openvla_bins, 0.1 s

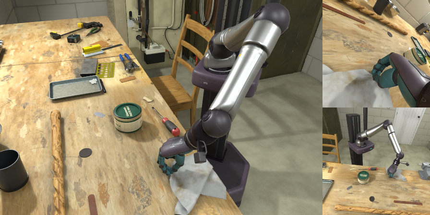R 31 202 803, -2 82 57, -97 -15 19, 0, tips 16 47 120, 23 54 123, 6 53 122, -10 42 58, -22 41 53. Camera 1439, 1 -82 -57

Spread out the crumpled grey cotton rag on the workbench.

128 128 128 128 128 128 0 128 128 128 128 128 128 128 128 128 128 128 128 128 128 127
